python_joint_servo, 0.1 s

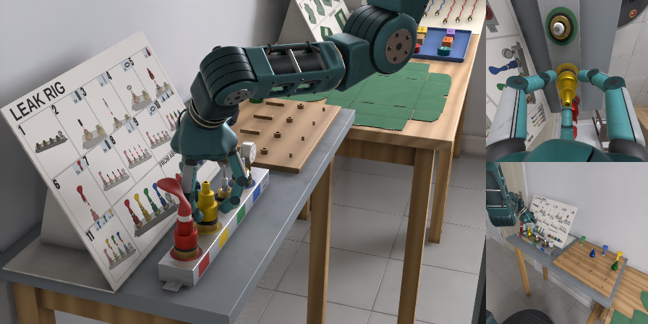R joints -38 17 78 -40 -93 -95, 439 192 58, 0 0 -100, -65 76 0, 39, tips 0 -28 152, 24 14 152, -24 14 152. Torso joints 842. Base. Camera 262 1167 605, 11 -90 -43, -99 -12 0
arm.servo_j([-0.665, 0.301, 1.363, -0.699, -1.616, -1.666])
arm.gripper.move(0.039)
arm.move_thumb(0.000, -0.028, 0.152)
arm.move_index(0.024, 0.014, 0.152)
arm.move_middle(-0.024, 0.014, 0.152)
torso.move(0.842)
base.move(0.000, 0.000, 0.000)

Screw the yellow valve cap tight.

arm.servo_j([-0.651, 0.230, 1.467, -0.649, -1.431, -1.948])
